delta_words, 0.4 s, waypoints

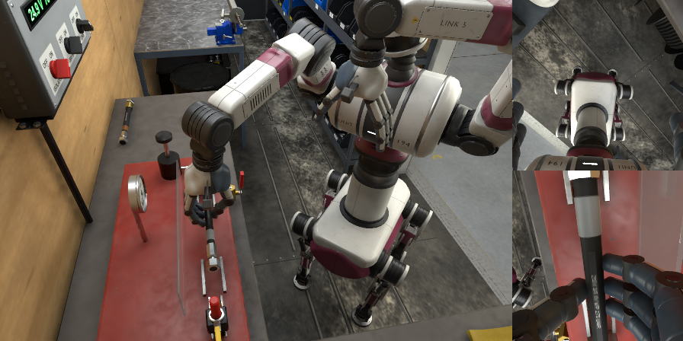R -107 588 515, -9 100 -2, -98 -9 -17, 9, tips 0 -16 144, 23 11 146, 0 11 146, -23 11 146. L 201 418 605, 0 100 0, -82 0 57, 126, tips 0 76 145, 23 -74 147, 0 -74 147, -23 -74 147. Camera 751, 0 67 75, 100 0 0

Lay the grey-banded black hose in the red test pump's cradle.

R right 2 down 14 near 13 tipaway 0 close 9t500519491i500489496m500489496r500489496 L right 0
